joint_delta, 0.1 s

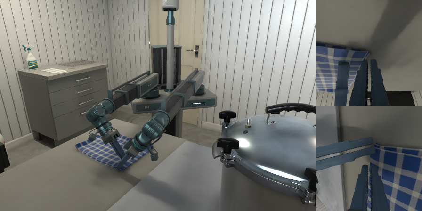R joints 32 110 110 40 -82 -166, 684 -389 33, 45 46 -76, -59 -49 -64, 4. L joints -31 227 229 39 -85 -85, 722 -412 30, -26 -57 -78, 91 -41 0, 4. Torso joints 487. Camera 1536 -403 597, -92 18 -35, 20 98 -1

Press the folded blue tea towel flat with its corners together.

R493501501480501509503 L495501501476499508503
